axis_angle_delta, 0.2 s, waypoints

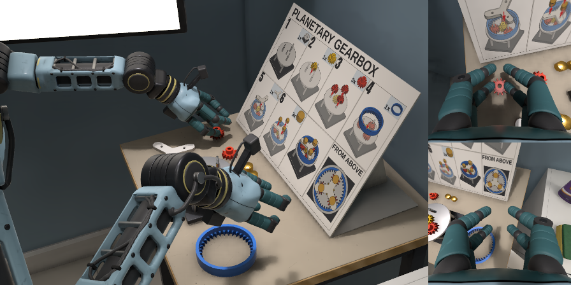R 461 -192 146, 73 16 -67, 21 -98 0, 26, tips 19 -21 131, 19 21 131, -19 21 131, -19 -21 131. L 568 194 36, 68 -24 -69, -32 -95 0, 10, tips 19 13 131, 19 -13 131, -19 -15 132, -19 15 132. Base. Camera 116 -762 763, 33 73 -59, 89 -46 -7

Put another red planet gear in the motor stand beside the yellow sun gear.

right position: 0.0 0.0 0.0; rotation: 0.12 -0.20 0.97 0.6; gripper: 2.6; thumb: 0.0 0.0 0.0; index: 0.0 0.0 0.0; middle: 0.0 0.0 0.0; ring: 0.0 0.0 0.0
left position: 0.0 0.0 1.1; gripper: 1.1; thumb: 0.0 0.0 0.1; index: 0.0 0.0 0.0; middle: 0.0 0.4 -0.1; ring: 0.0 -0.3 -0.1
base: 0.0 -0.1 0.0
